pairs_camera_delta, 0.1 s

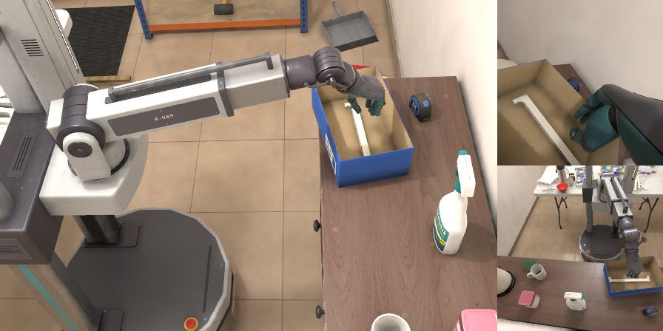R 301 -153 1520, 9 61 79, 94 -32 14, 15, tips 15 33 122, 21 63 123, 4 63 123, -12 59 119, -28 63 108. Camera 1278, -9 -61 -79

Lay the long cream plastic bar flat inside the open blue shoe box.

position x=+6 y=+23 z=+39 rotation rx=+0.2 ry=+1.7 rz=+2.2 grip=+20 thumb thumb_x=+0 thumb_y=-11 thumb_z=+0 index index_x=+0 index_y=+10 index_z=+0 middle middle_x=+0 middle_y=+11 middle_z=+0 ring ring_x=+0 ring_y=+12 ring_z=+0 little little_x=+0 little_y=+12 little_z=-1
